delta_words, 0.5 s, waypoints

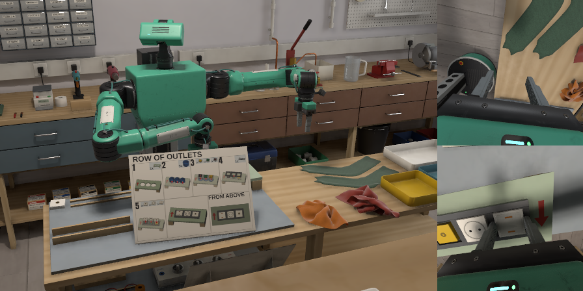R -62 843 1729, 0 100 0, -94 0 -33, 54. L 373 731 1953, -1 100 -1, 33 -1 -94, 64. Base. Camera 942, 0 39 92, 100 0 0

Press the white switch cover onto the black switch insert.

R right 1 up 1 tipaway 0 open 16 L right 0 tipaway 0 B500500500
